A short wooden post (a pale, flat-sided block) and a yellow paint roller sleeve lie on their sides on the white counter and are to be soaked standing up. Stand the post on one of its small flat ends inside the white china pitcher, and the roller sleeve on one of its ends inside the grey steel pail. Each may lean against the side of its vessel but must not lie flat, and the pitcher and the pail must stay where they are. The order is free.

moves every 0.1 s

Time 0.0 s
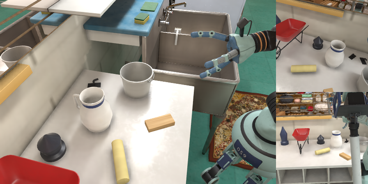C544 R547592383404529496507538592142t500418647i571541647m429541647e693577376

Rt500501500i499500500m501500500
R499507490500497498500t500512500i490494500m510494500
R498517476499492494500
R497525465499488491500t500510499i491495499m509495499
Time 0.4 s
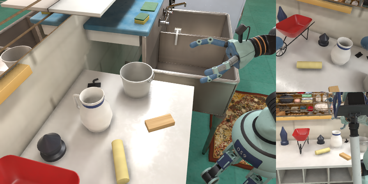C544 R546597376407535488502538592125t500429647i561535647m439535647e692576379

R498528460499487490500t500507499i491495499m509495499
R497528458499486489500t500506500i490495500m510495500
R495529455499485488500t500505500i490494500m510494500
R489529454499485487500t500506500i490494500m510494500
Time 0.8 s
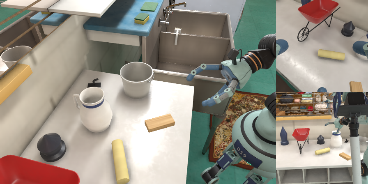C544 R544611357418549469490540591103t500437647i550529647m450529647e683572387

R484528454499485486500t500507500i496497500m504497500
R478525457499485486500t500508500i496498500m504498500
R472523460499486486500t500508500
R465522465499487486500t500504500i488493499m512493499
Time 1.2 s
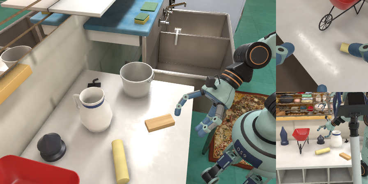C544 R534622339439564454481544587088t500447646i545526647m455526647e659566386

R459521471498488487500i499499500m501499500
R455522476498488487500i499499500m501499500
R454524482498490488500t500502500i505503500m495503500
R454526488497491489500i503502500m497502500
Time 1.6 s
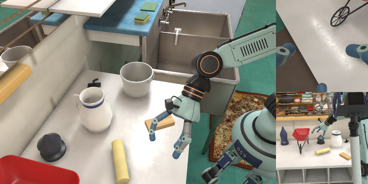C544 R515632329461573444476551583085t500448646i543525646m457525646e627568379

R455528495497492491500
R456531500497492491500
R457533504497493491500
R460536508496494492500
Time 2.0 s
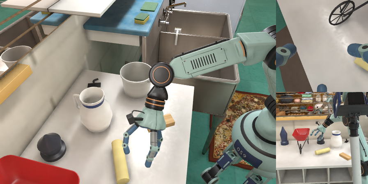C544 R496646330478575437475558578086t500449647i544526646m456526646e598581377

R463540513496493492500
R468542516496493492500
R472543517496494493500
R478539516496495494500
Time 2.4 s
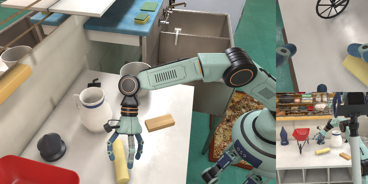C544 R484664337494573431474565571086t500449647i544526646m456526646e575601381

R483535515496495495500
R488528513497496496500
R492519509498498498500
R496510505499499499500
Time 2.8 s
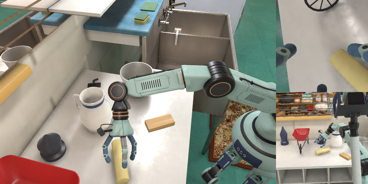C544 R479675342501570429474569567086t500449647i544526646m456526646e565617385

hold
R500501501
hold
hold
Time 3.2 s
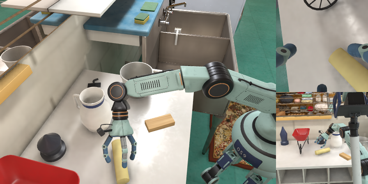C544 R479675342501570428474569567086t500449647i544526646m456526646e564618385

R500508498
R499521494
R499528492
R499528492
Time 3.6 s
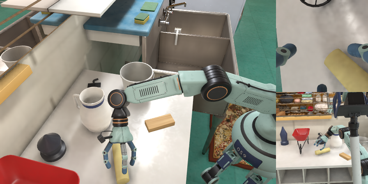C544 R479684340501570428474570567086t500449647i544526646m456526646e563621384

R499526493
R500523494
R500520495
R499516497
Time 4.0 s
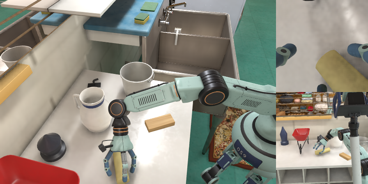C544 R479694337501570428474570567086t500449647i544526646m456526646e561625383

R499512498
R500509499
hold
R500501500
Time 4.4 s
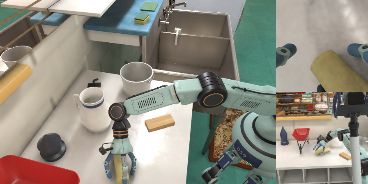C544 R479697337501570428474569567086t500449647i544526646m456526646e561627383

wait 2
R500500500i495497500m505497500
Ri498499501m502499501
Ri498499501m502499501
Ri498499501m502499501
Ri498499501m502499501
Ri498499501m502499501
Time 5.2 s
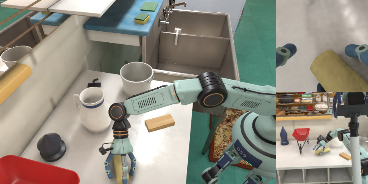C544 R479697337501570428474569567080t500449647i541523648m459523648e561627383

Ri498499501m502499501
Ri498499501m502499501
Ri498499501m502499501
Ri498499501m502499501
Ri498499501m502499501
Ri497498501m503498501
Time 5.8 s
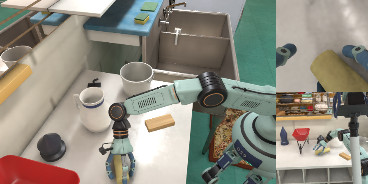C544 R479697337501570428474569567076t500449647i538522650m462522650e561627383

Ri497498500m503498500
Ri496498500m504498500
Ri496498500m504498500
Ri496498500m504498500
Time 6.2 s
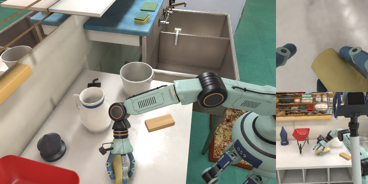C544 R479697337501570428474569567069t500449647i533519650m467519650e561627383

Ri496498500m504498500
R500498500i496498500m504498500
R502486502500500498500
R504473505500500497500i496498500
